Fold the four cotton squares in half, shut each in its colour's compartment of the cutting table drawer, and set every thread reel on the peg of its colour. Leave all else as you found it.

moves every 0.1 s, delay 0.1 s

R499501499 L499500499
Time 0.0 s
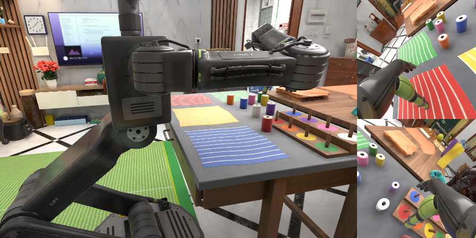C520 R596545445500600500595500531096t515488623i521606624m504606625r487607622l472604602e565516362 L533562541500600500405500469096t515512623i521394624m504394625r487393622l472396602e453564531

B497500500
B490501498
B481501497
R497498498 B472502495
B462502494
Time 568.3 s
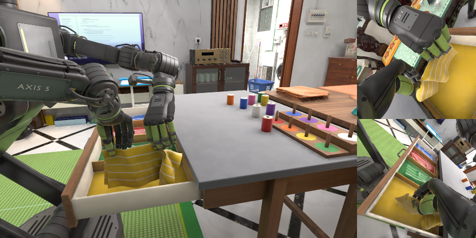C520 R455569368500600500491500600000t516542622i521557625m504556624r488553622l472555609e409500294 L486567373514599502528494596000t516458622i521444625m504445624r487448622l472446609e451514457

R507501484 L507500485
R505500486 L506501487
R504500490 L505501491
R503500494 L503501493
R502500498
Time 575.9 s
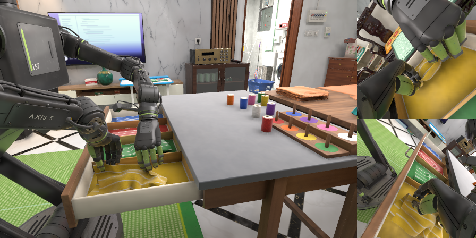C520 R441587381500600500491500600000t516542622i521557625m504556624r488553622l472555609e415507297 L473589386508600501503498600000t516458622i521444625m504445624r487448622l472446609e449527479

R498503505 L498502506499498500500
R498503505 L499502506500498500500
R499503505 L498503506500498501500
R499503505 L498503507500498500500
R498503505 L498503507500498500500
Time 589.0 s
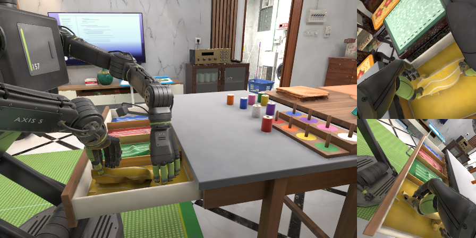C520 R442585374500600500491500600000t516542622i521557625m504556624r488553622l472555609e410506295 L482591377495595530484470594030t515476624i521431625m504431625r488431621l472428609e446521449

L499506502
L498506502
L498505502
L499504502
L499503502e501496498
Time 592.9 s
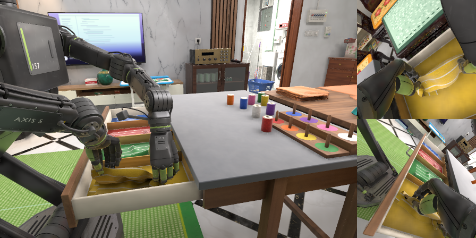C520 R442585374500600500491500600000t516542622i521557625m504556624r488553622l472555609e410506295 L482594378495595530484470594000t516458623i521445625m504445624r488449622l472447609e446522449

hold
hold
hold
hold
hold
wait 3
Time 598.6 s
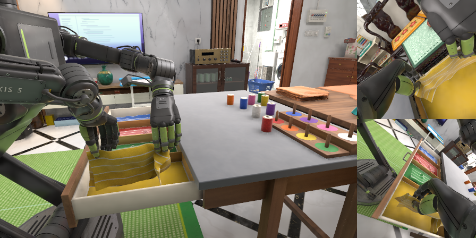C520 R444568368499600499490501600000t516542622i521557625m504556624r488553622l472555609e402501291 L485568374500600500492500600000t515458622i521446625m504446624r488449622l472447609e452516466

R501492493501500499500 L500491494497500499500
R502491490 L501489492496500499500
R503489485 L501487488495500499500
R503488482 L501487485494500498500e501491492
R503491480 L502491482494500498500e500489488
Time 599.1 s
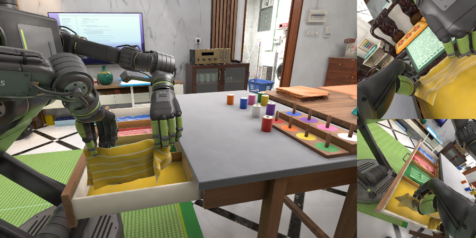C520 R446562361500600500490500600000t516542622i521557625m504556624r488553622l472555609e397499289 L486561368502600492493508599000t515458622i521446625m504446624r488449622l472447609e452514463

R503497479 L503496480494500499500e499495482
R504500479 L505500478495500499500
R504500480 L506501478495500499500
R504499480 L505500478494500499500e493500475
R504501480 L505500479495500499500e493497476
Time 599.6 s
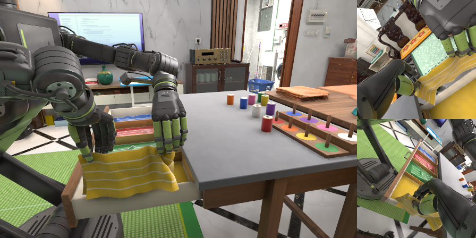C520 R448561349500600501491499600000t516542622i521557625m504556624r488553622l472555609e391498288 L489560355503598482493519598000t515458622i521446625m504446624r488449622l472447609e450514452

R503505484e495499499 L504503484496500499500e493499479
R502507489 L502506489497500499500
R501507495 L501507495
R499509499 L499509499
R499505500 L499505501
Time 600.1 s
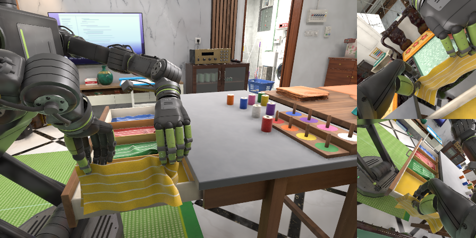C520 R449564343500600501490499600000t516542622i521557625m504556624r488553622l472555609e391498288 L491563349504597478493523597000t515458622i521446625m504446624r488449622l472447609e447515445

hold
hold
hold
hold
hold
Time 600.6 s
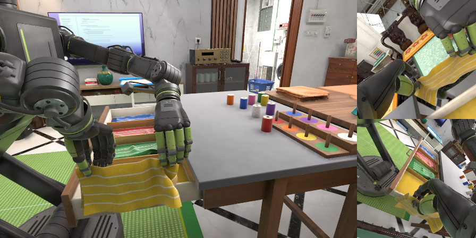C520 R449564343500600500490500600000t516542622i521557625m504556624r488553622l472555609e391498288 L491564349505597478493523597000t515458622i521446625m504446624r488449622l472447609e447516445

hold
hold
hold
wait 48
R499503502 L499503502
R499506503 L499506503
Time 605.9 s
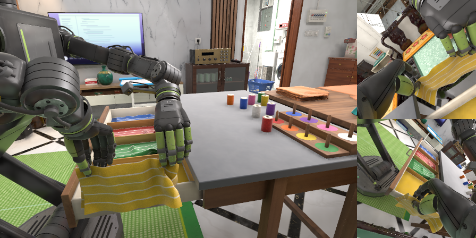C520 R449564343500600500491500600000t516542622i521557625m504556624r488553622l472555609e391498288 L491564349505597478493523597000t515458622i521446625m504446624r488449622l472447609e447516445

R499510504 L499510505
R498513504 L500513506500499500500
R497514506 L500515507
R496515507 L499517508
R496515511 L498516511
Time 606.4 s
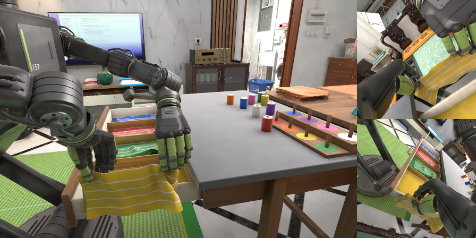C520 R449571345500600500490500600000t516542622i521557625m504556624r488553622l472555609e393499288 L491570351505597478492522597000t515458622i521446625m504446624r488449622l472447609e446520447

R497513514 L497514514
R497512516 L497512516500500501500
R497511516 L497511517
R496510515 L496511517
R496510516 L496511517
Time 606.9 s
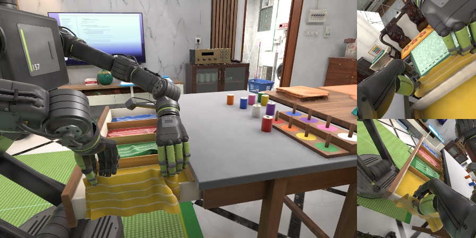C520 R447577353500600500490500600000t516542622i521557625m504556624r488553622l472555609e398501289 L490577359504597478492522597000t515458622i521446625m504446624r488449622l472447609e447525456

R496509517 L496511517e503502518
R496508517 L495511518500499500500
R496508517 L495508518
R495508519 L494507518501499501500
R495508519 L494507519
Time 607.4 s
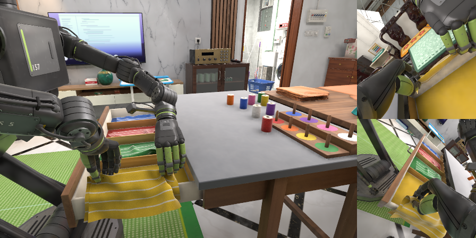C520 R445582362500600500490500600000t516542622i521557625m504556624r488553622l472555609e403504291 L487583369504597478491522597000t515458622i521446625m504446624r488449622l472447609e449527468

R495508518 L495507519501499500500
R496508519e512501505 L495507518
R496508520e514501506 L495507517501499501500
R496508520 L496508518501499501500
R496508519 L497509519502499500500
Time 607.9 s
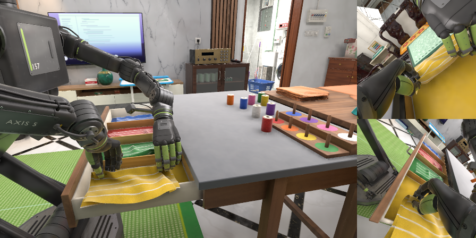C520 R443587372500600500490500600000t516542622i521557625m504556624r488553622l472555609e411506295 L485587379503598480489520597000t515458622i521446625m504446624r488449622l472447609e449529478

R496508519 L496508518502499500500
R496508518 L496508517502500501500
R496508517 L496509518502500501500
R495508517 L496509519503499501500e500496514
R495508518 L496509519503499501500e500495513
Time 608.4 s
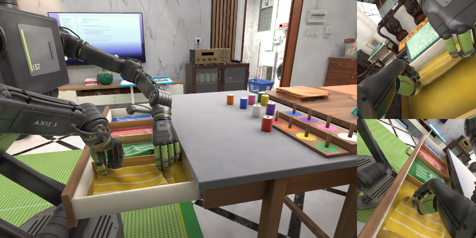C520 R442591382500600500490500600000t516542622i521557625m504556624r488553622l472555609e418510299 L483591389503599484487516598000t515458622i521446625m504446624r488449622l472447609e448529485

R495508518 L497508518503500500500
R496508516 L497508515
R496506513 L497507512502500501500
R497504510 L498505509502500501500
R498503508 L499503506
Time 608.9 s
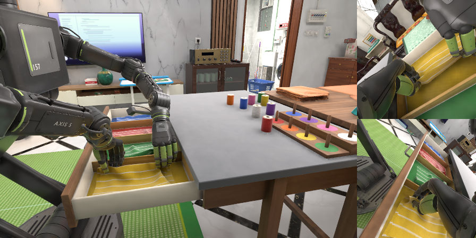C520 R440594390500600500490500600000t516542622i521557625m504556624r488553622l472555609e423513304 L482595397502599489487511598000t515458622i521446625m504446624r488449622l472447609e447529490

R499502504e504498503 L499502504
hold
hold
hold
R499503500 L499502500502500500500
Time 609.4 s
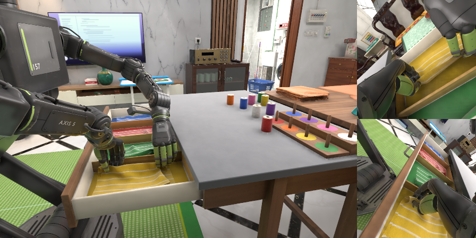C520 R439595392500600500490500600000t516542622i521557625m504556624r488553622l472555609e424512305 L482596398502599489487511599000t515458622i521446625m504446624r488449622l472447609e447529491

R500505500 L499504500503500500500t501493498
R500504500t500503499i499497499m500499500r500501500l500501500 L499504500503500500500t501496499i499503499m501500500r500497500l500498500
R500502500t499494501i500503500m500504501r500507500l499507501 L499503500t500505501i500496500m500495500r499491500l499492500
R500499499t499485502i500510501m500511501r500514500l500511500 L498499500t500516502i500487501m500487501r500482501l500485500
R499494499t499488502i500507501m500507501r500509499l499509500 L498494500t500511502i500492501m500492501r500491500l500490500
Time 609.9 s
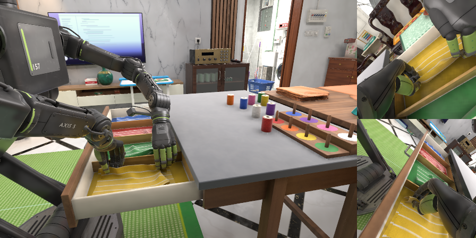C520 R440596391500600500490500600003t516540623i521558625m504558625r488557622l472558609e424513305 L482597398501600493487507599001t515460623i521444624m504443624r487444621l472443609e447528489

R498487500t499488501i500509500m500509500r500510500l500508500 L498486501t500513501i500489501m500490501r500490500l501489500
R498483500t500495500i500504500m500504500r500504500l501506500 L498480502t500505500i500496500m500496500
R498480501t500495500i500504500m500504500r500505500l501506500 L497477503t500505500i500495500m500496500r500495500l500494500
R496479502m500502500 L496478504i500498500m500498500e505483509
R494480502 L495480507
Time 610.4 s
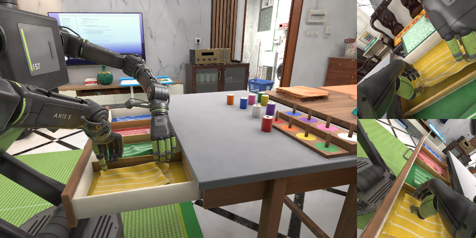C520 R439587391500600500490500600028t515526624i521568625m504568625r488569622l472570609e422509302 L480587398502600493487507599028t515474624i521431626m504432625r487431622l473429609e449522493

R492481501i500501500e497488496 L494480508
R491481502 L494480507
R490481502 L495482507
R491483501 L496484507
R493486501 L496487507
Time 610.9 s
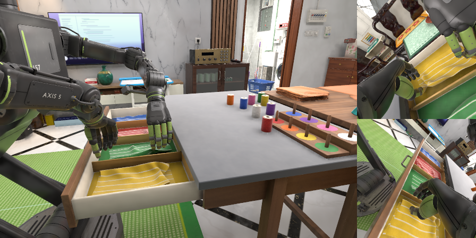C520 R435576391500600500491500600030t515524624i521569625m504569625r488570621l472571609e419504299 L478576402502600493487507599030t515475624i521431626m504431625r488431622l472428609e449516499

R495490501 L495491505
R497494501 L496494504
R498498501 L498497502
hold
hold
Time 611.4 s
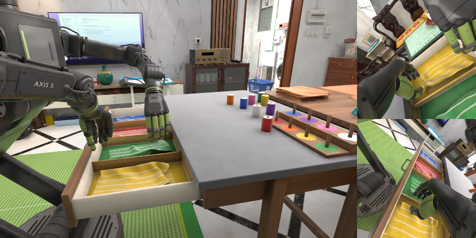C520 R433572391500600500491500600030t515524624i521569625m504569625r488570621l472571609e418502299 L477572404502600493487507599030t515475624i521431626m504431625r488431622l472428609e449514501

hold
B497501502
B487505507
R498500501 B474511514
L495498503500500499500 B462516520
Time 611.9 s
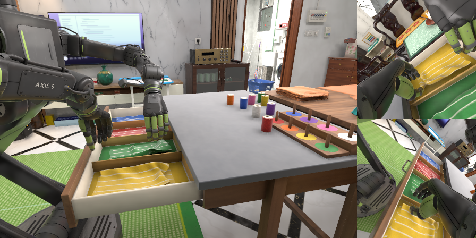C520 R429572394499600501488499599030t515524624i521569625m504569625r488570621l472571609e415502302 L472573408501600494485506599030t515475624i521431626m504431625r488431622l472428609e442514505

L495498503 B453519525
B448521528
B446521529
B449520527
B456518524
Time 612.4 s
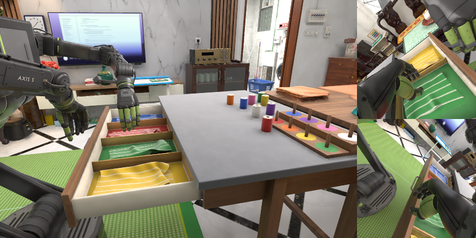C520 R402572412500600500478500598030t515524624i521569625m504569625r488570621l472571609e399502318 L443572430503600494475507596030t515475624i521431626m504431625r488431622l472428609e404514523

B466514519
B478509512
B491503505
hold
hold
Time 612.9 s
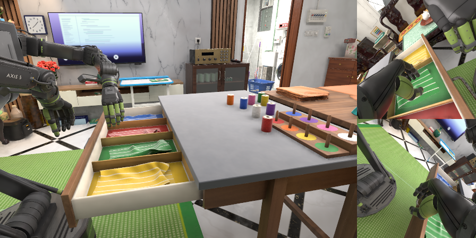C520 R392572417500600500474500597030t515524624i521569625m504569625r488570621l472571609e393502324 L432572437503600494471507595030t515475624i521431626m504431625r488431622l472428609e390514528

hold
hold
hold
hold
hold
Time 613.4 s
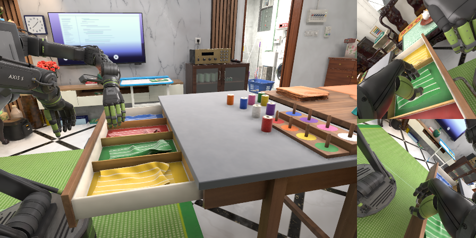C520 R392572417500600500474500597030t515524624i521569625m504569625r488570621l472571609e393502323 L433572437503600494471507595030t515475624i521431626m504431625r488431622l472428609e390514528

hold
hold
R499502501501502500500t500501500 L498499504
R499503500502504500500t500502500i500499500m500499500r500499500l500499500 L497498507500499500500
R499504500502507499500t501506499i500497499m500498499 L496497510500498500500
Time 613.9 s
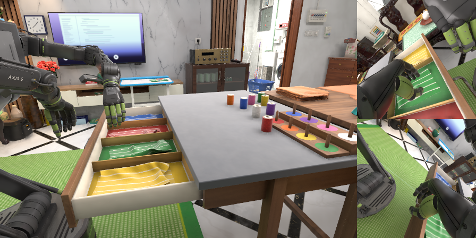C520 R392572417500600502477498597030t515525624i521569625m504569625r488570621l472571609e392503323 L432572439503600494470506595030t515475624i521431626m504431625r488431622l472428609e389513530

R500505500503509499500t500502500i500497500m500497500r500497500l500498500 L495496513501498500500
R500506500505511499500t500504500i500498500m500499500l500498500 L494494517501498500500
R501508499505513499500t500501500i500498500m500497500r500497500l500497500 L494494519501497501500
R501508499505514499500t500503500m500499500 L493494521501497501500
R501508500506514499500t500501500i500497500m500496500r500497500l500497500 L492494522501497501500
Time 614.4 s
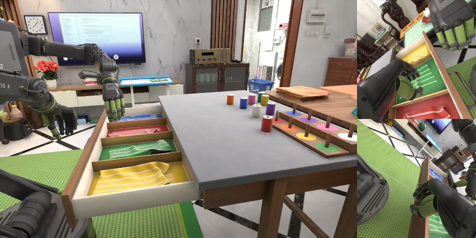C520 R393576417503599510499490600021t515529624i521565625m504566625r488566621l472568609e385506318 L430569448502600496465505594030t515475624i521431626m504431625r488431622l472428609e385511537

R501508499506514499500t500502500i500499500m501500500 L491493522501497500500
R500508499506514499500i500497500m500496500r500497500l500497500 L491493521501497500500
R500508499506514499500t500503500i500499500m500499500 L492493521501497501500e488489516
R500508499505514499500i500496500m500496500r500497500l500497500 L493493521501497501500
R500508499505514498500t500503500i500499500m500500499 L491492521501497501500
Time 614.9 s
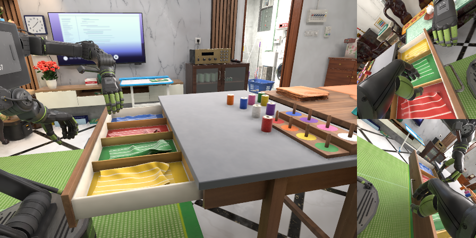C520 R394580417508598519525479595015t515532624i521563625m504563625r488562621l472564609e376513314 L425564460502600498460503591030t515475624i521431626m504431625r488431622l472428609e377507547

R501508499506514498500i500496500m500496500r500497500l500497500 L490492521501497501500
R501509499506514498500t500503499i500499500m500499500 L489493522501496501500
R501509500505514498500t499502500i500497500m500497501r500498500l500498500 L488492524501496501500
R501512500505514497500t500503500i500499500m500501500 L488495527501496500500
R501513501506514496500t500506498i500497499m500500499r500498500l501498500 L489495528501495500500
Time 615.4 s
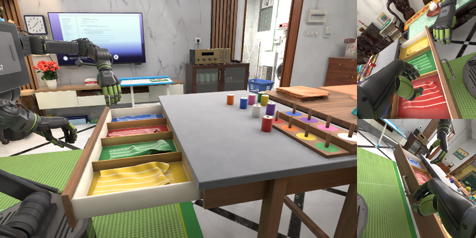C520 R395583416518595526548469582009t515536624i521559625m504560625r488559621l472561609e368521312 L420559473501600500453501588030t515475624i521431626m504431625r488431622l472428609e366503556

R501514501506514496500t500501500i500499500m500499500 L487495529501494501500e472491518
R501514500505514495500t500503499i500497500m500497500r500498500l500498500 L483496530500493501500e468492517
R501514500505514494500t500498502i500499501m500496501l500499500 L482496532500493500500e464494517
R501515501505513494500t500501500i500499500m500500499r500499500l500499500 L482496534500493500500e460496515
R502515501505513495500t500499501i500499500m500498500r500499500l500499500 L483496534500493500500e461496513
